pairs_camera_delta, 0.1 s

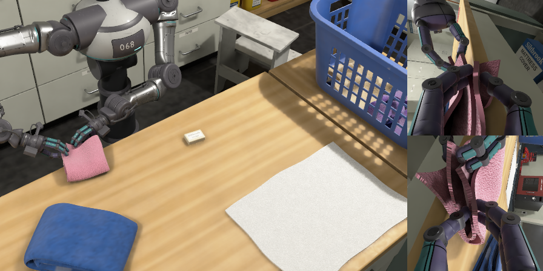R -379 47 1390, 88 33 33, 47 -62 -63, 2, tips 0 -9 98, 8 4 98, -8 4 99. L -359 26 1441, -62 65 -43, -7 51 86, 7, tips 0 10 95, 8 -7 96, -8 -10 97. Camera 1076, 5 -70 -71

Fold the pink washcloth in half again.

R: position x=+1 y=+1 z=+4 grip=-2 thumb thumb_x=+0 thumb_y=+21 thumb_z=-12 index index_x=+0 index_y=-15 index_z=-8 middle middle_x=+0 middle_y=-18 middle_z=-10 | L: position x=+0 y=-1 z=-1 grip=+12 thumb thumb_x=+0 thumb_y=+6 thumb_z=+0 index index_x=+0 index_y=-8 index_z=+0 middle middle_x=+0 middle_y=-4 middle_z=-1
